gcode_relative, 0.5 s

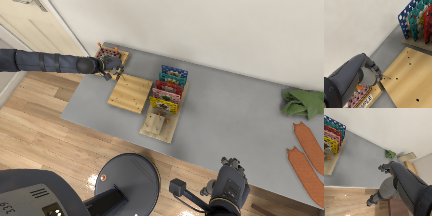R 431 -263 307, 0 0 -100, 100 0 0, 96, tips 15 -12 123, 21 106 124, 4 106 125, -13 107 122, -28 104 102. L 543 372 111, 8 1 -100, -99 -9 -8, 0, tips 16 -38 124, 16 -55 126, 6 -43 67, -10 -41 60, -21 -40 54. Base. Camera 368 -139 794, 23 27 -93, 67 -74 -5

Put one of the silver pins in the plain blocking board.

T2 G91 G1 X0.5 Y0.8 Z-5.7
